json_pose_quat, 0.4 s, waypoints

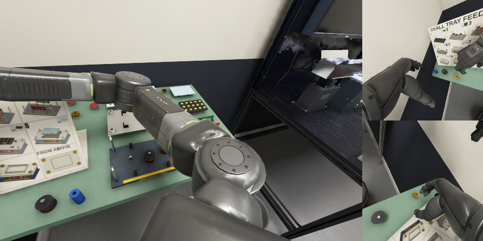R 515 -34 134, 0 1 -100, 19 98 1, 48, tips 15 15 124, 23 78 126, 6 78 126, -10 40 66, -21 39 60. L 501 126 314, 0 0 -100, -100 0 0, 96, tips 15 12 123, 21 -106 124, 4 -106 125, -13 -107 122, -28 -104 102. Base. Head -67 40. Camera 86 -78 487, 22 -71 -67, -91 -39 11
{"right": {"position": [0.515, -0.034, 0.134], "rotation": [0.001, -0.098, -0.995, -0.003], "gripper": 0.048, "thumb": [0.015, 0.015, 0.124], "index": [0.023, 0.078, 0.126], "middle": [0.006, 0.078, 0.126], "ring": [-0.010, 0.040, 0.066], "little": [-0.021, 0.039, 0.060]}, "left": {"position": [0.501, 0.126, 0.314], "rotation": [0.001, 0.707, -0.707, -0.001], "gripper": 0.096, "thumb": [0.015, 0.012, 0.123], "index": [0.021, -0.106, 0.124], "middle": [0.004, -0.106, 0.125], "ring": [-0.013, -0.107, 0.122], "little": [-0.028, -0.104, 0.102]}, "base": [0.000, 0.000, 0.000], "head": [-1.172, 0.694]}

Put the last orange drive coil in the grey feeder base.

{"right": {"position": [0.584, 0.046, 0.132], "rotation": [-0.003, -0.182, -0.983, -0.001], "middle": [0.006, 0.078, 0.125], "little": [-0.021, 0.039, 0.059]}}
